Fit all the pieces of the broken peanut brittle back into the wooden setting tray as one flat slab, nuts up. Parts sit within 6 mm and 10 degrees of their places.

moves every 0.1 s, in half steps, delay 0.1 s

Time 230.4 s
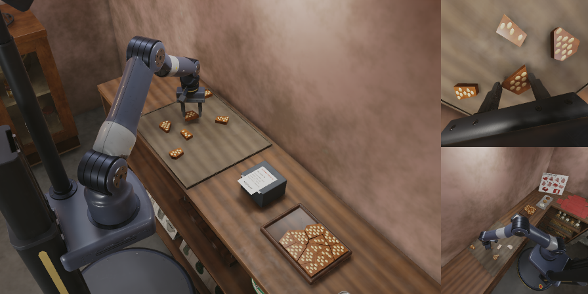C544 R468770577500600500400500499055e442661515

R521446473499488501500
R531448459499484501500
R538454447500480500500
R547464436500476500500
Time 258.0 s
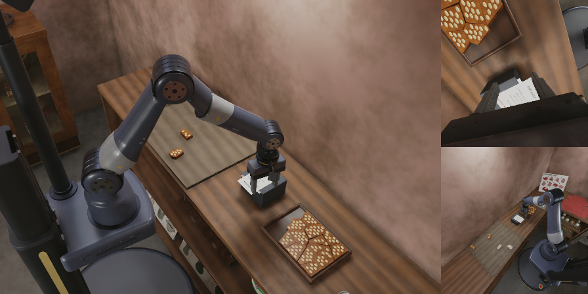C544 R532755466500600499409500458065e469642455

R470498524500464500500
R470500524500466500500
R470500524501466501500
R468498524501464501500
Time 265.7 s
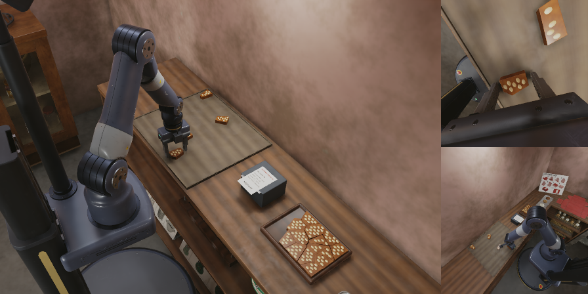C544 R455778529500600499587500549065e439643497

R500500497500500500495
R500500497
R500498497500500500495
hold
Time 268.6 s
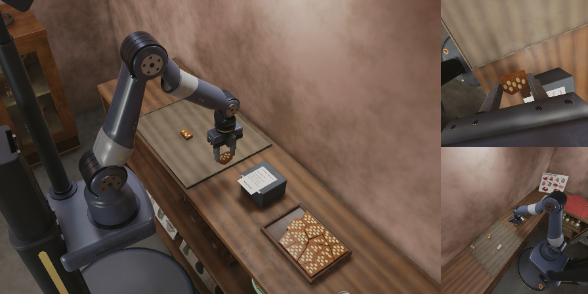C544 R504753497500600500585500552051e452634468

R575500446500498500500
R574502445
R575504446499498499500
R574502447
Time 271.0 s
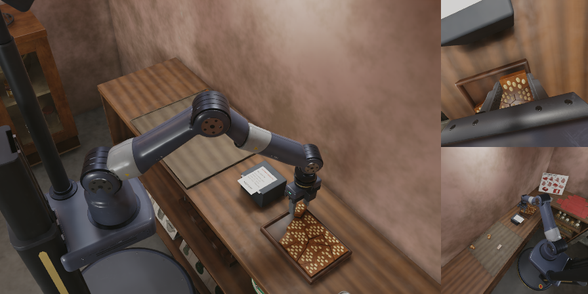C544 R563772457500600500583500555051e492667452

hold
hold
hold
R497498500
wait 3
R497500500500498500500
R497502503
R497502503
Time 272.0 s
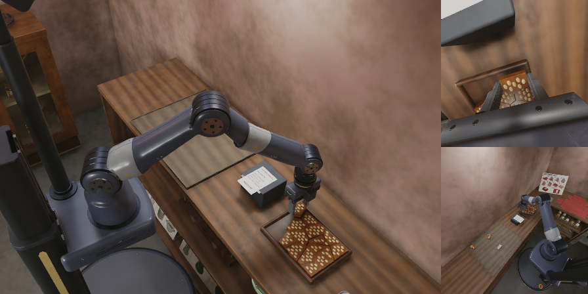C544 R562772458500600500583500556051e492667452

R497502500
R499504499
R499506499
R500506500
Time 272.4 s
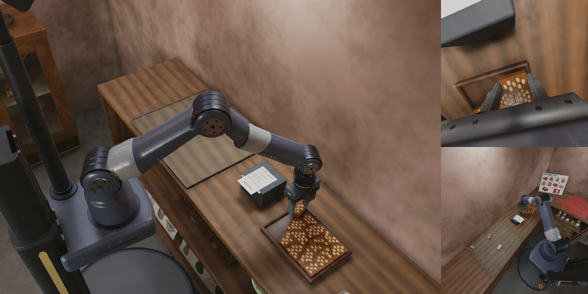C544 R562773458500600500583500556051e492667453

R499504499
R499502499
R497500497
hold
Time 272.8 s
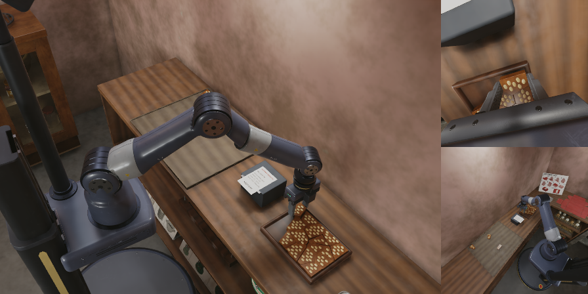C544 R562774458500600500583500556051e493668452

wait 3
R499500499
R499502499500502500500
R499502499
R499502499
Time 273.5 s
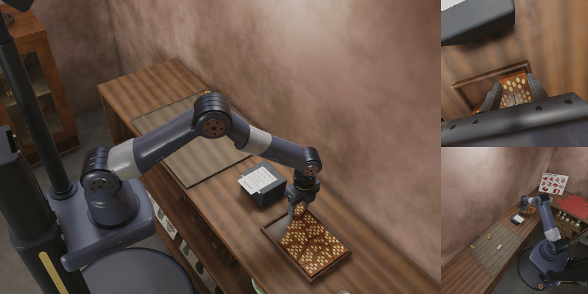C544 R562775457500600500583500556051e493668452

R497502500
R497504500
R499504499
R500504500
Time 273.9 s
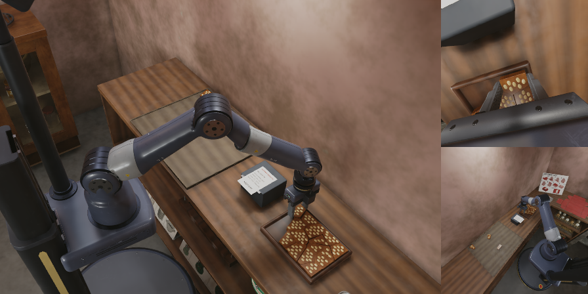C544 R562776457500600500583500555051e493669452

R500502500
R499500501
hold
hold
hold
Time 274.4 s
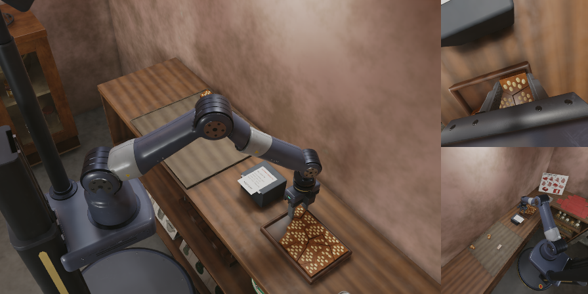C544 R562777458500600500583500555051e493669452

R500498500500500500509
hold
R499498501
hold
R499496501
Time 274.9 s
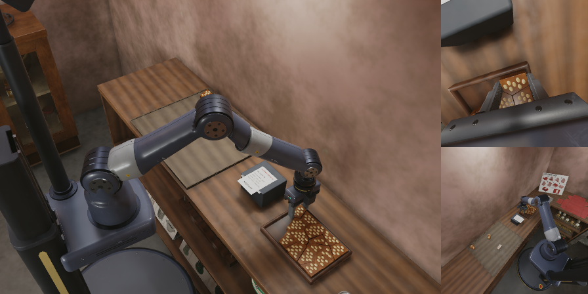C544 R563777458500600500583500555051e493670453

R499496501500500500515
R499498499500500500509
hold
hold
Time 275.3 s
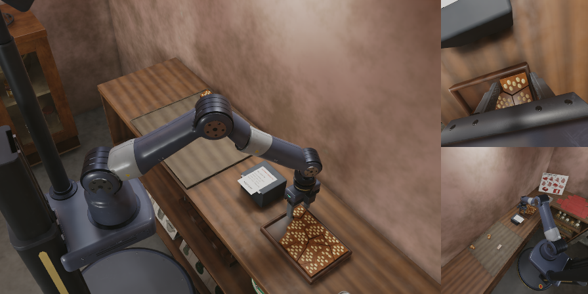C544 R563776458500600499583500555065e493669453

hold
hold
R496494501
R496488501
R497478500
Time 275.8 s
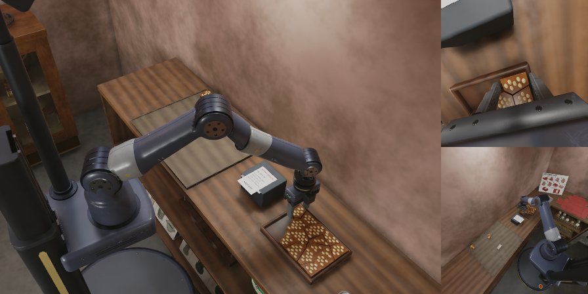C544 R562776458500600499583500555060e493669453

R497470500
R497460503
R494454508
R489448521
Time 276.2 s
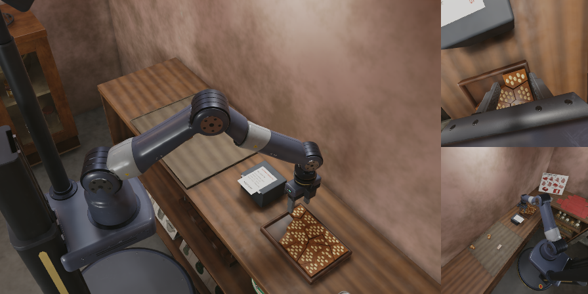C544 R562769459500600500583500555060e491666453

R481452536500498500500
R473458554
R464464567500498500505
R458472576
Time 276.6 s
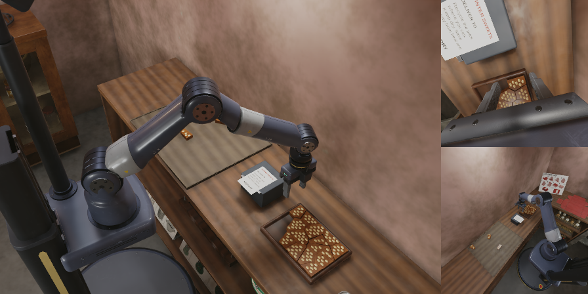C544 R558759468500600499583500556060e486659456

R455482581
R453490585500498500500
R452494584
R452496584501498501500
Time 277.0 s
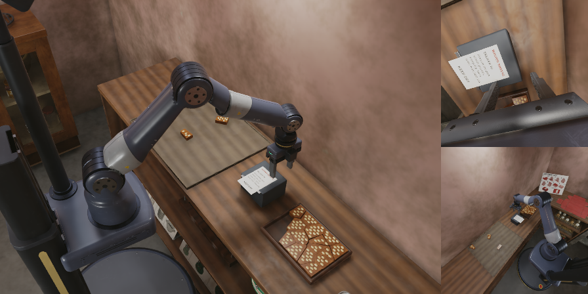C544 R548756487500600499582500557065e479653465

R456496585
R457498584500498500500
R456500588
R456498588500498500500
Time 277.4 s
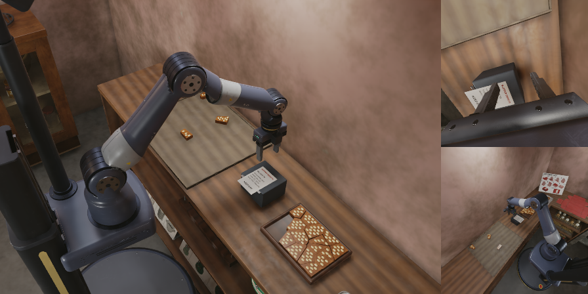C544 R538756506500600499581500558065e474651474

R456496585501496501500
R457498584
R459502586
R456502585501498499500
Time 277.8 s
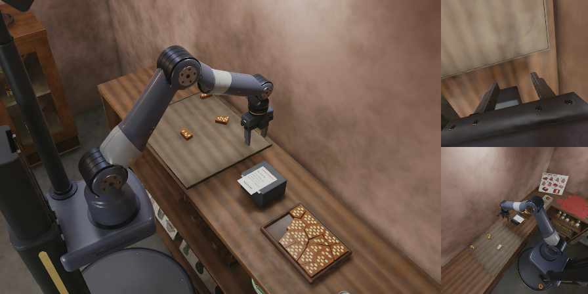C544 R529756525500600499580501560065e470652483

R453500582
R452502581500498500500
R453502582501498501500
R456500585501498501500
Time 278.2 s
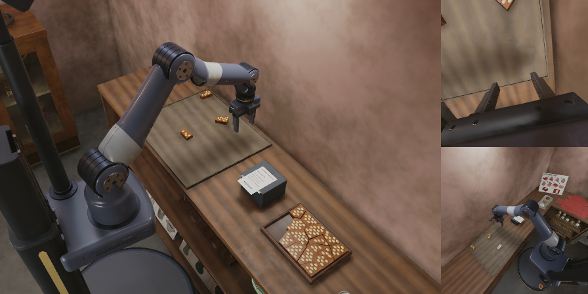C544 R518756544500600499579501561065e465655493

R459498583500498500500
R460496581
R460496579503498500500
R462500572
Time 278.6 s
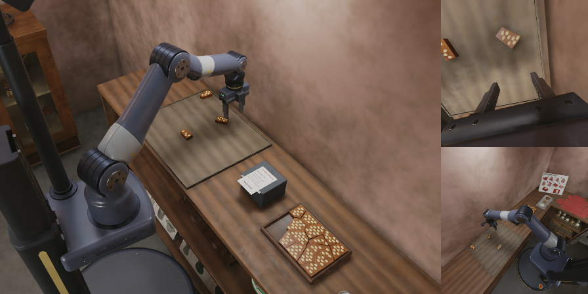C544 R509756563500600499579501562065e462661503

R464502562500498500500
R468506551500498500500
R474510542
R483514532
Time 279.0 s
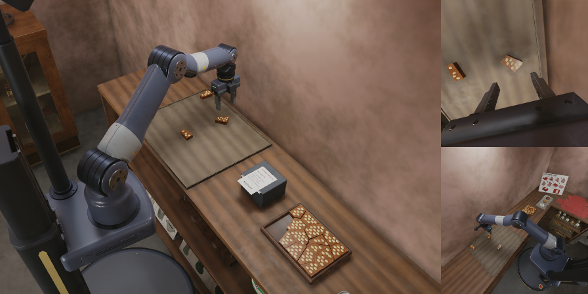C544 R502757577500600499578501563065e458667511

R489516523
R497512511
R500508503
R499504499
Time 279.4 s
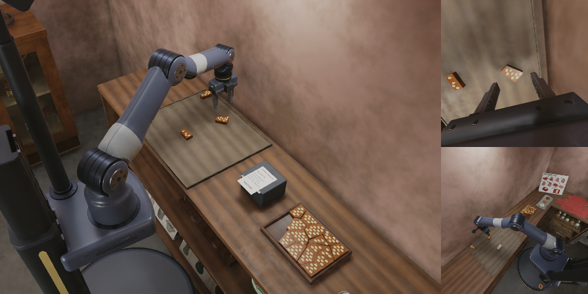C544 R500761581500600499578500563065e458672515

hold
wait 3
R500498497
R502498496
hold
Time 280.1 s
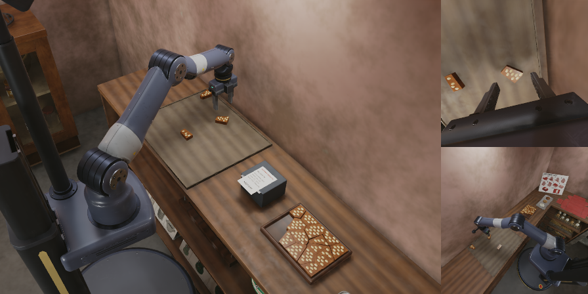C544 R500761581500600499578500563065e458672515

hold
hold
B500504500
B499514500
B497528501
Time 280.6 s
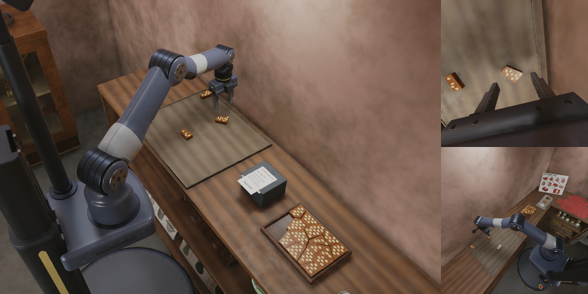C544 R500761582500600499578500563065e457672515

B495541501
B495551501
B495556501
B495555501
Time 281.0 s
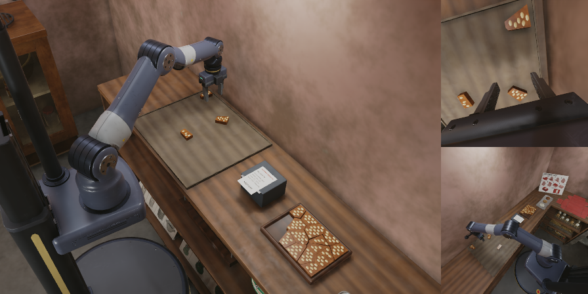C544 R488761598500600499577500563065e447672529

B495551501
B495543501
B497531500
B498516500
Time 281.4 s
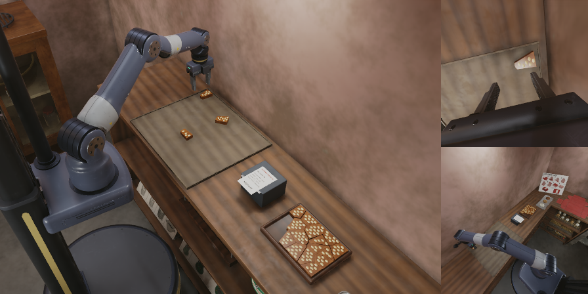C544 R475761616500600499577500563065e434672548

hold
hold
hold
hold
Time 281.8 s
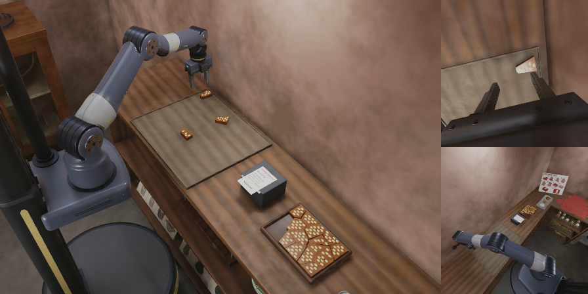C544 R474761617500600499577500563065e432672551

hold
hold
hold
R501500499
R506504500
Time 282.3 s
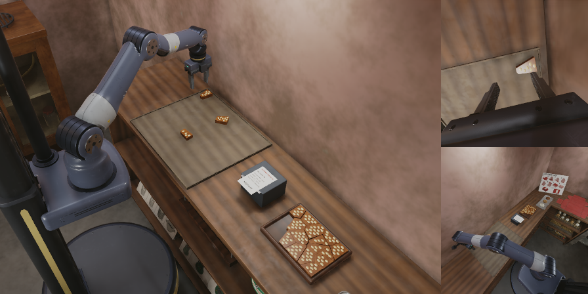C544 R474761618500600499577500563065e432672551

R508510503
R512514505
R517518507
R518524508
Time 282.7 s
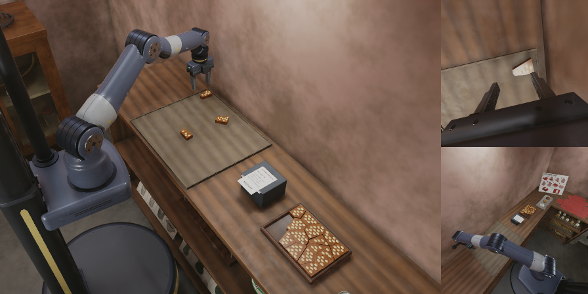C544 R477764619500600499577500563065e433676552

R517524507
R512522505
R507518502
R503514500
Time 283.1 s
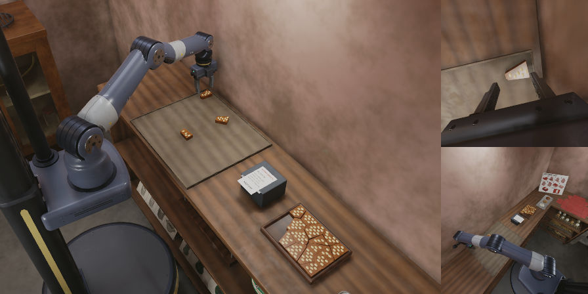C544 R480770621500600499577500563065e436683554

R503510500
R501508501
R500508500
R499506499
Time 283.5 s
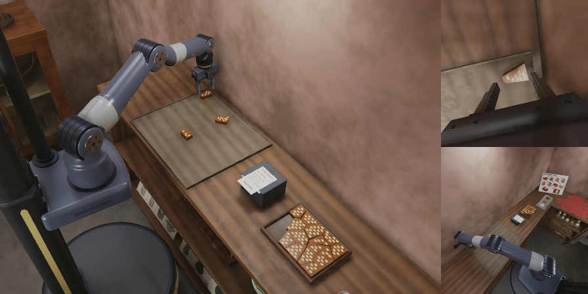C544 R481773621500600499577500563065e436686555

R499502499
R499502499
hold
hold
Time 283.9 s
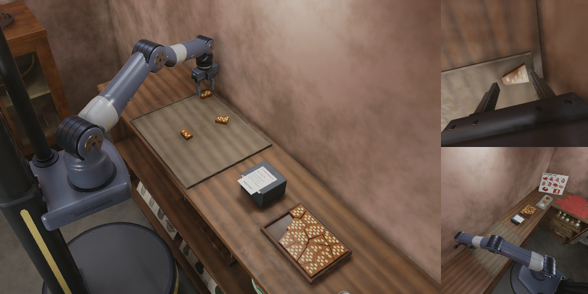C544 R480774621500600499577500563065e437687555

hold
R501500499500502500500
R501504499
R503508497
R502510496
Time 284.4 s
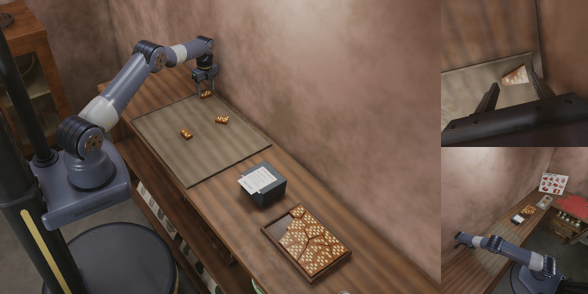C544 R481774622500600499578501563065e437688555

R500512497
R500510497
R500508497
R500504497
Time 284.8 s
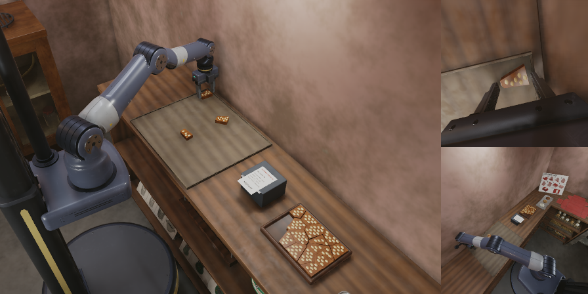C544 R481777621500600499578500563065e437689555

hold
R499498499
R499498499500500500495
hold
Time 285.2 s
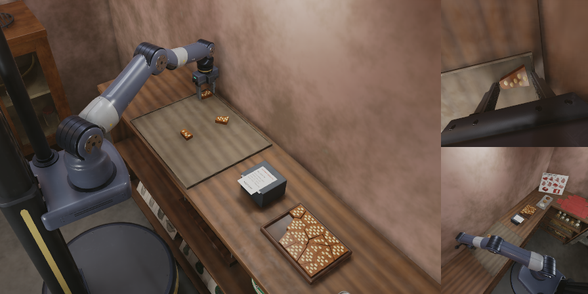C544 R481778621500600499578500563065e437690555

hold
R500498497500500500495
hold
R500498497501500499495
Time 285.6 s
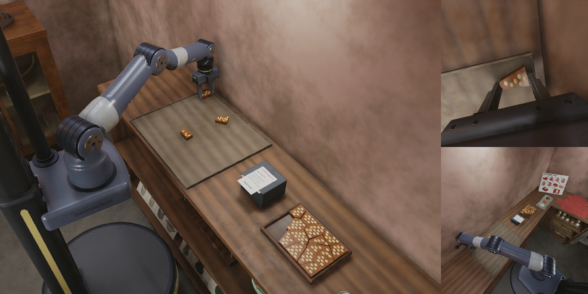C544 R481778621500600499578501563055e437690556

hold
hold
R499498499
R499498499500500500495
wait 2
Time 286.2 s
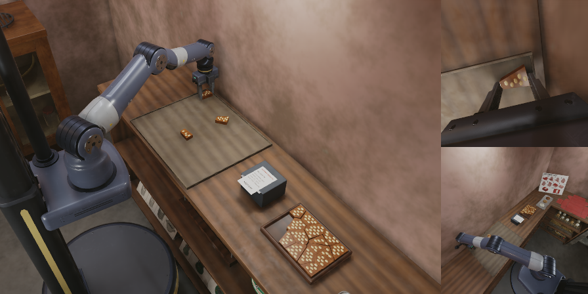C544 R481778621500600499578500563053e437689555

R497494497
R496488496
R492480494
R489474491
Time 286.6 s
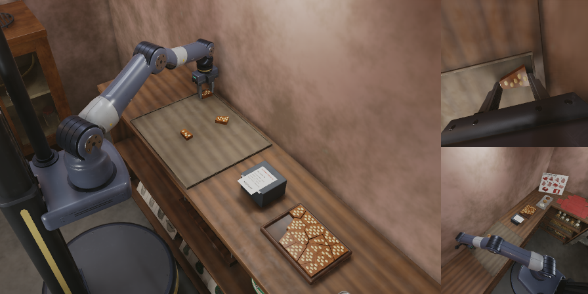C544 R481777621501600499578500563053e437688555

R489462491500502500500
R488454487500506500500
R487446477500514500500
R489442464500522500500
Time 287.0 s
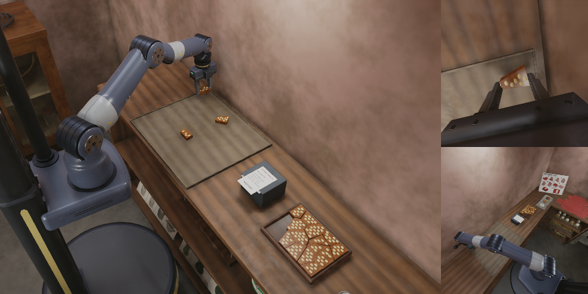C544 R478770619501600499579500561053e435681553

R499444445500528500500
R507452430499530501500
R512464420499532501500
R515476417500534500500
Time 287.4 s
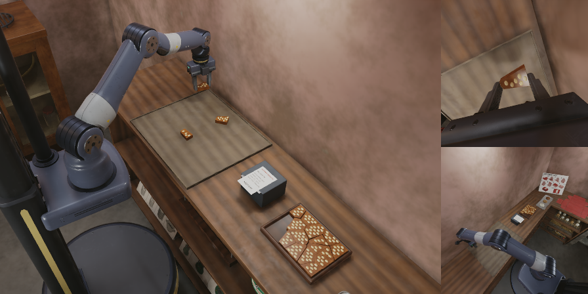C544 R478758608501600499590500544053e433666545

R522480419500536500500
R527482419500536500500
R530490420500536500500
R532494421500536500500
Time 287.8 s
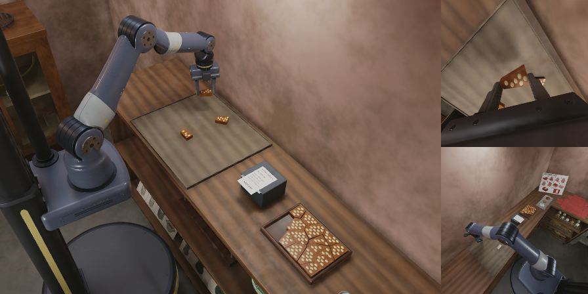C544 R483754591500600499598500519053e434655535

R530498425500536500500
R530498428500534500500
R527498428500534500500
R527496428499536499500
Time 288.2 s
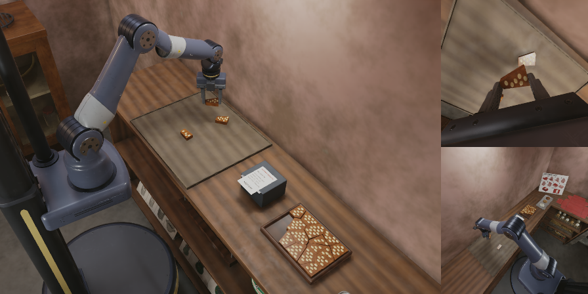C544 R490754575500600500600500491053e437650526

R525496429499536499500
R524496431500536500500
R525498432500534500500
R528498432500534500500
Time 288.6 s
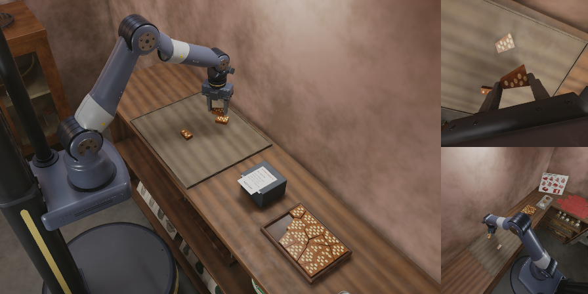C544 R496753559500600500593500464053e439647518

R527498434500536500500
R527498434500536500500
R524496433499534499500
R522494432499536499500
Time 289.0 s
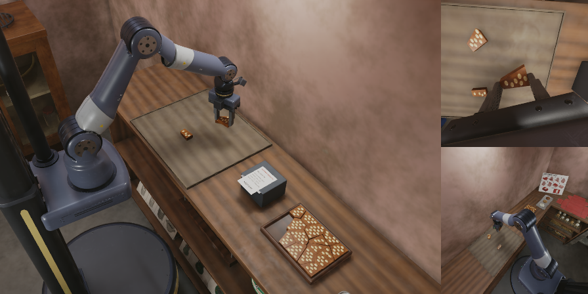C544 R502753545500600500580500440053e441646511

R522496432500536500500
R525498432500534500500
R525496432500534500500
R525494435500536500500
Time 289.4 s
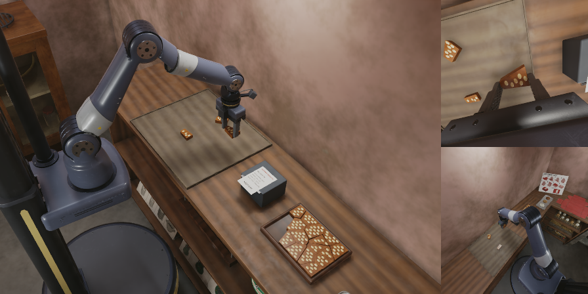C544 R507753530500600500561500421053e444645504

R525496435499536499500
R525498435499534499500
R527498434500536500500
R527498431500536500500
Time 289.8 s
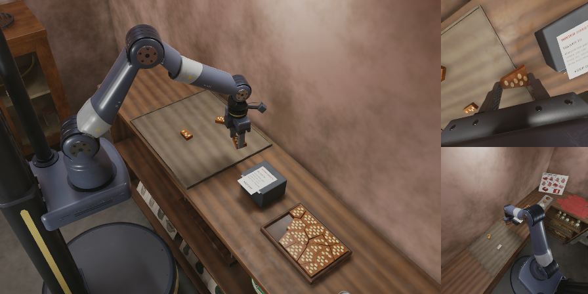C544 R513752515500600499538499407053e446645498

R525500432500536500500
R524498433499536499500
R522498432499534499500
R525498429500534500500
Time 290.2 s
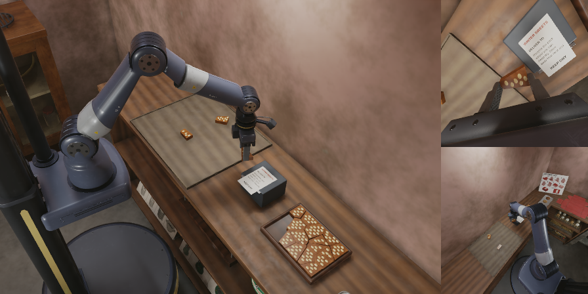C544 R519752501500600500510500401053e449647491

R525498429500534500500
R525500429500536500500
R525500432499536499500
R527500431499536499500
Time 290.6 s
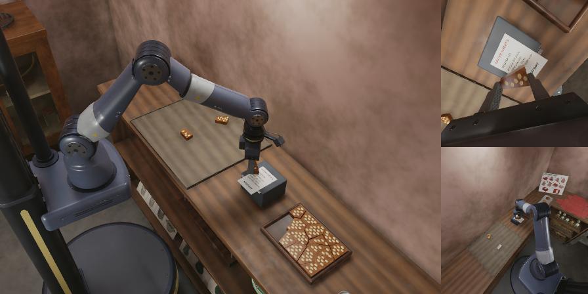C544 R525752485500600500484500401053e453649484

R527500431500536500500
R527500431500536500500
R527500428499534499500
R529500424499534499500
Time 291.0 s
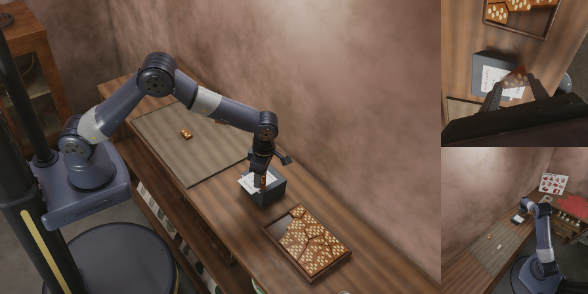C544 R531753470499600500457500410053e457654476

R530502422500536500500
R532508421500534500500
R530514422499532499500
R525518429499528499500
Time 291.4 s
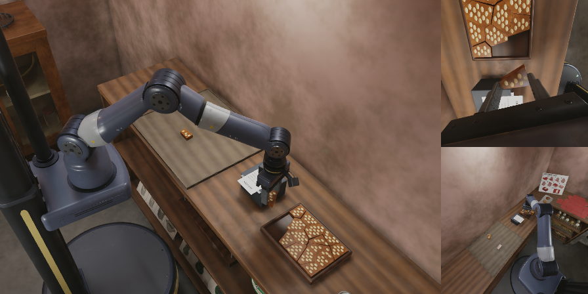C544 R538754453499600500434499424053e462662468

R520526445499524499500
R515534460499520499500
R507538475500516500500
R501538489501512499500
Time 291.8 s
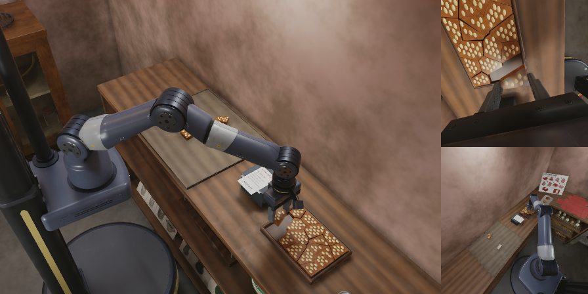C544 R543760440500600499421499438053e467672461

R500532497
R500524500499502499500
R500520500
R501516501
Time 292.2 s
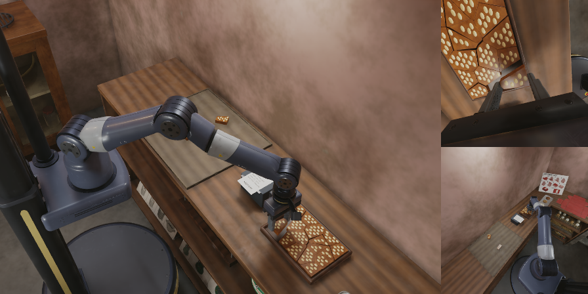C544 R544767438500600500418500443053e468676460

R500510500
R500506500
R497504500
R497502500
